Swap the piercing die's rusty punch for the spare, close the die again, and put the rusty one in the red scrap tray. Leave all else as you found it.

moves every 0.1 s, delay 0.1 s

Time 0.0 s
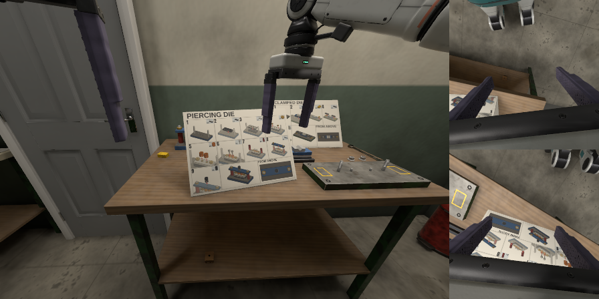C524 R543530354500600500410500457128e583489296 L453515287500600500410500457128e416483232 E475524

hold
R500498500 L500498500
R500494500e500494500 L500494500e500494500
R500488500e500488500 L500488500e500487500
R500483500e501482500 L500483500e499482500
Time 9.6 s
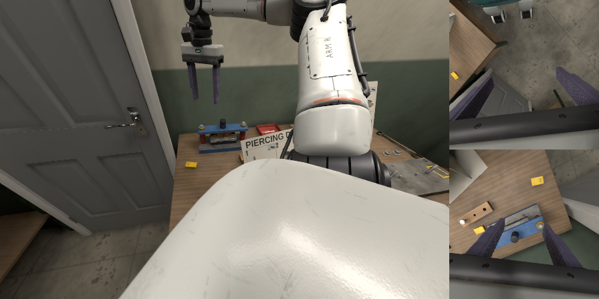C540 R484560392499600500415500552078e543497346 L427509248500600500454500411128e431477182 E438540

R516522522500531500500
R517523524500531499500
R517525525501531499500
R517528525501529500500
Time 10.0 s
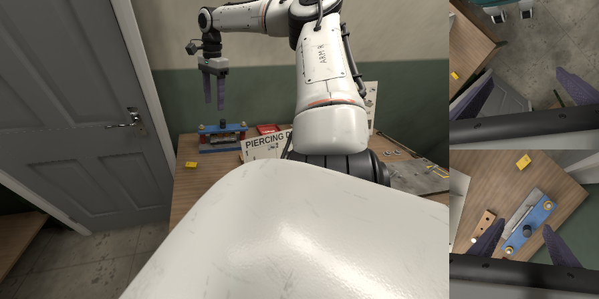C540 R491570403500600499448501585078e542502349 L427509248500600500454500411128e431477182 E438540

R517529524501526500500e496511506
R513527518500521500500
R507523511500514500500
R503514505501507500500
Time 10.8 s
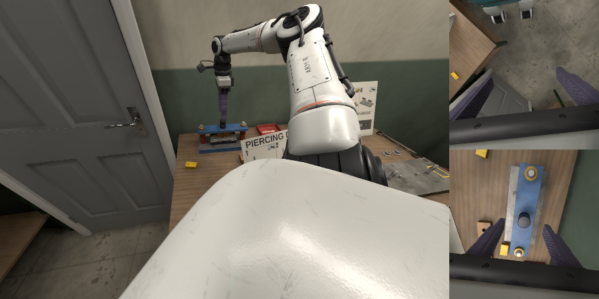C540 R498584412500600500486500599078e541507351 L427509248500600500454500411128e431477182 E438540

R500510500
R500521499
R499531499
R500537500
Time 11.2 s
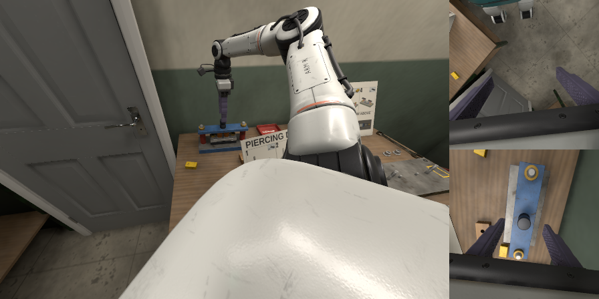C540 R497590412500600500485500599078e541509353 L427509248500600500454500411128e431477182 E438540

R500534500
R500526500
R500514500
hold
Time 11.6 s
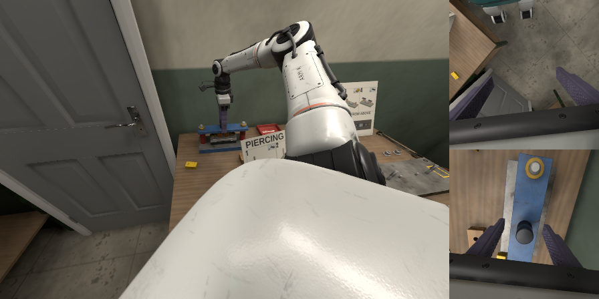C540 R498604412500600500485500599078e540514354 L427509248500600500454500411128e431477182 E438540

hold
hold
R500500500500500500460
R500500500500500500460
R500500500500500500460
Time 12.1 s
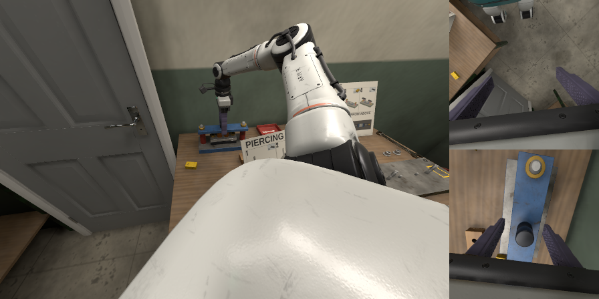C540 R498604412500600500485500599078e540514354 L427509248500600500454500411128e431477182 E438540

hold
R500500500500500500460
R500500499500500500490
R500499499500500500490
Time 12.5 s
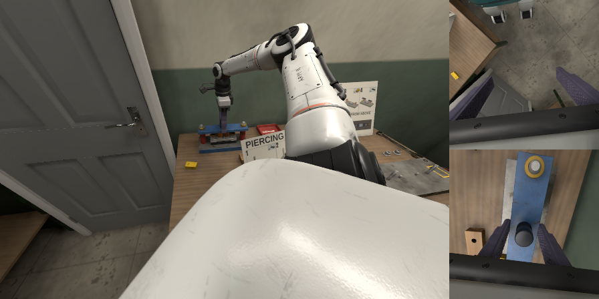C540 R498604412500600500485500599056e540514354 L427509248500600500454500411128e431477182 E438540

R500493499500500500490
R500485499
R499475499
R499466499
R499461499
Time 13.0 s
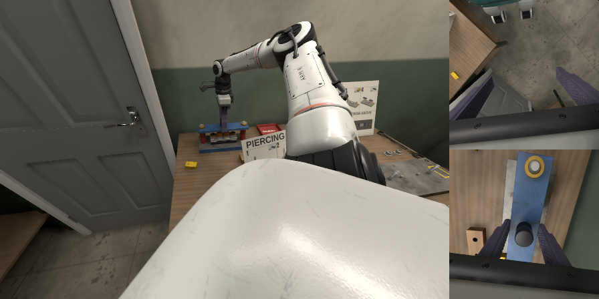C541 R498600411500600499485501599056e541512352 L427509248500600500454500411128e431477181 E438541

R499466499
Re497492498
R499489500
hold
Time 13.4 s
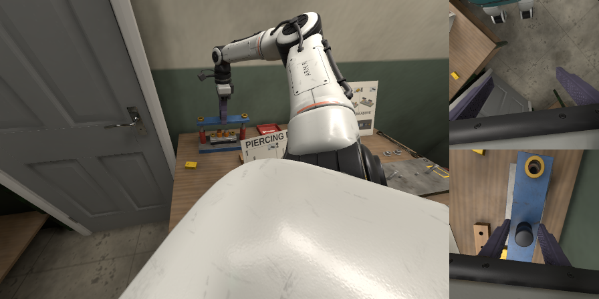C540 R498592411500600500485500599056e541509352 L427509248500600500454500411128e431477181 E438540

hold
hold
R499492499
R496490496
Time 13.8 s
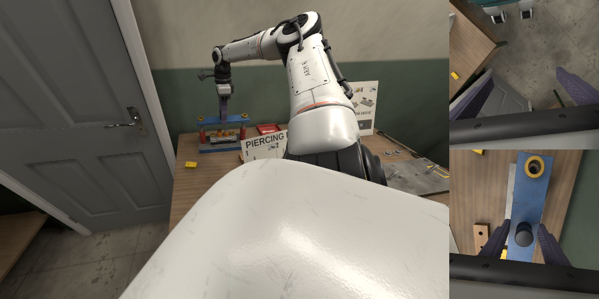C540 R498592412500600500485500599056e542509352 L427509248500600500454500411128e431477181 E438540

R492485491500498500500
R487483482500494500500e501488495
R482485471500491500500e505486493
R483495462500489500500e510488493
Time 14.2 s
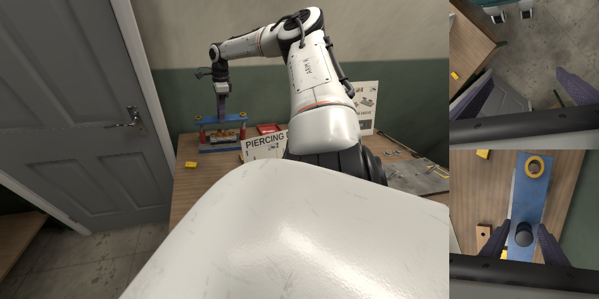C540 R493589406500600500479500598056e542506350 L427509248500600500454500411128e431477181 E438540

R487507458500486501500e514493494
R494518458499483501500e516499497
R499523460499483500500e515504499
R501525463499483500500e512506500
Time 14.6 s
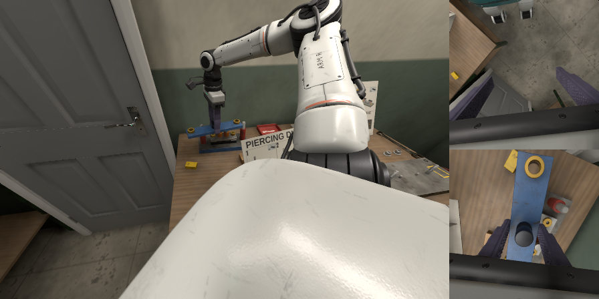C540 R489596389500600500458500591056e549505349 L427509248500600500454500411128e431477181 E438540

R501526464499483501500e509507501
R499526464500484501500
R495526462500485500500
R491524465499487500500
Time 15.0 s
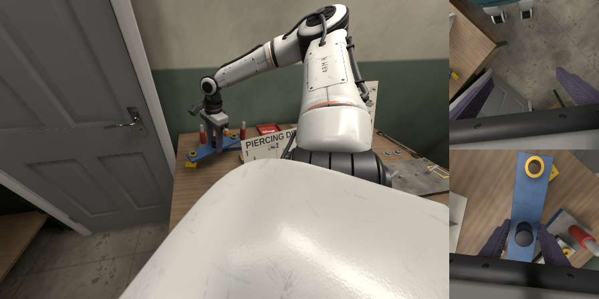C540 R489610374500600501436499577056e550507350 L427509248500600500454500411128e431477181 E438540

R488521473499490500500
R490517484500494500500
R495515492500497500500
R498512498
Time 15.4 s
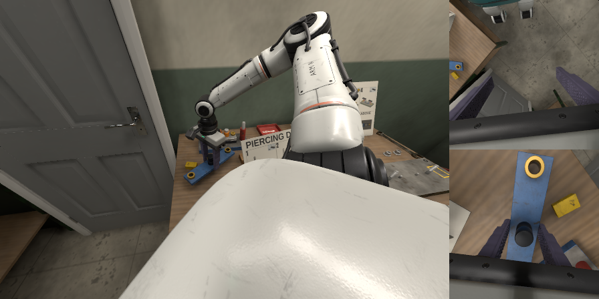C540 R485622364501600500427500568056e544510352 L427509248500600500454500411128e431477181 E438540

R500511500
R500507500
R500500499
hold
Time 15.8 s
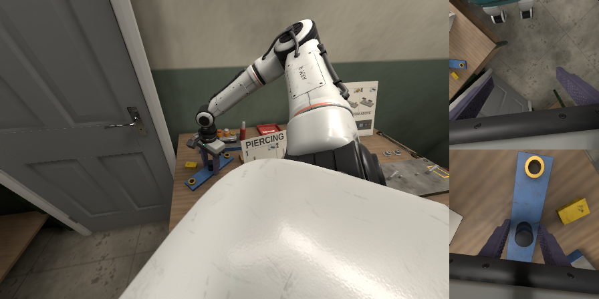C540 R485628364500600500426500568056e542512353 L427509248500600500454500411128e431477181 E438540

hold
R500500499500500500518
hold
hold
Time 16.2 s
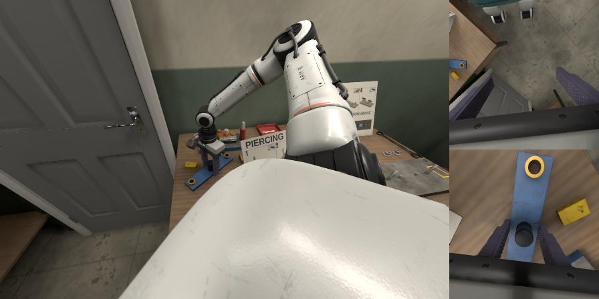C540 R484628364500600500426500567056e541513354 L427509248500600500454500411128e430477182 E438540

hold
hold
hold
R502500500
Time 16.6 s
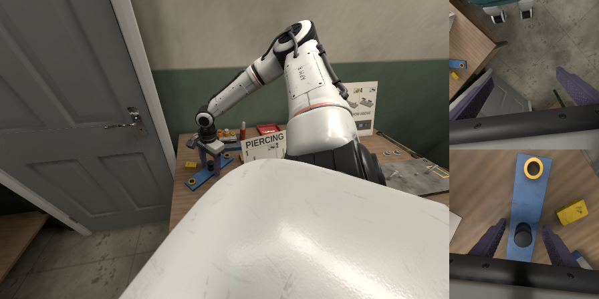C540 R484628364500600500426500567074e541513354 L427509248500600500454500411128e431477182 E438540

R501491500
R501480500
R502468501500503500500e514486492
R504460504500506500500e516484490
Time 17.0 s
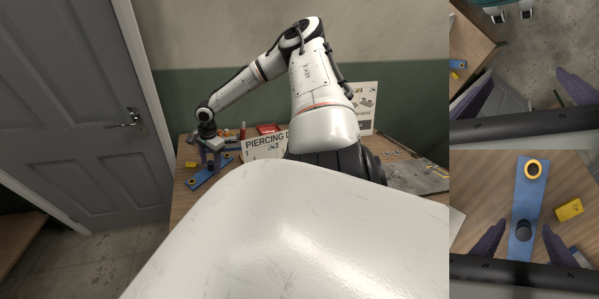C540 R485620364500600500427500569074e545509352 L427509248500600500454500411128e431477182 E438540

R507455512500509500500e519484489
R510455519500513499500
R512457527500516499500
R513462533499517499500
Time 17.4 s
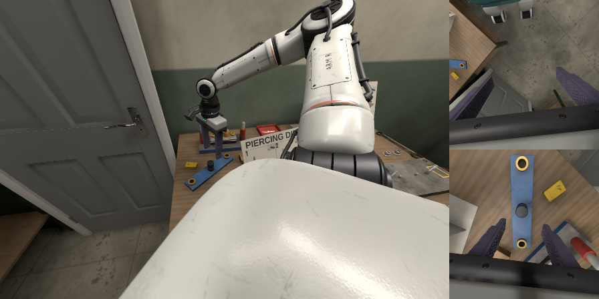C540 R489601372499600500441499581074e553503347 L427509248500600500454500411128e430477182 E438540

R512469539499518500500
R511477544500518499500
R511485548501518499500
R510493550501517499500
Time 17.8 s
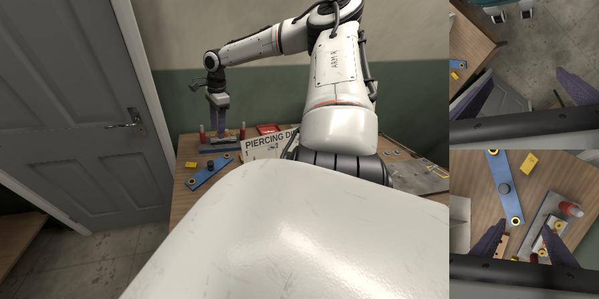C540 R493590391500600500466500594074e552503348 L427509248500600500454500411128e430477182 E438540

R509502548500515500500
R508509544501512500500
R506514533501508500500
R504514521501505500500
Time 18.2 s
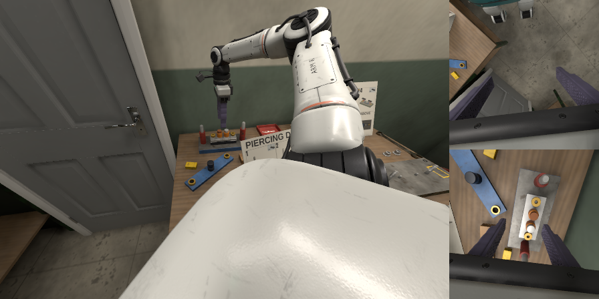C540 R497593409500600499483501599074e543509352 L427509248500600500454500411128e431477181 E438540

R502509511
hold
R500500500501500500500
hold
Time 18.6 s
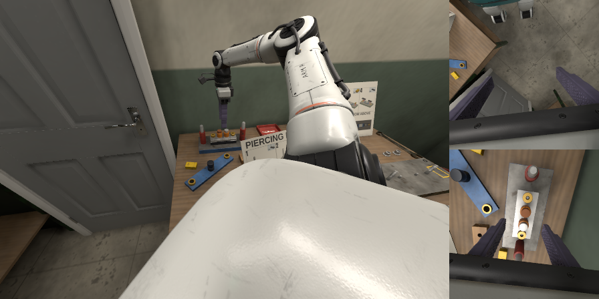C540 R498595412500600500486500599074e541511353 L427509248500600500454500411128e431477182 E438540

hold
R495507500500500500468
R490514499
R489519499
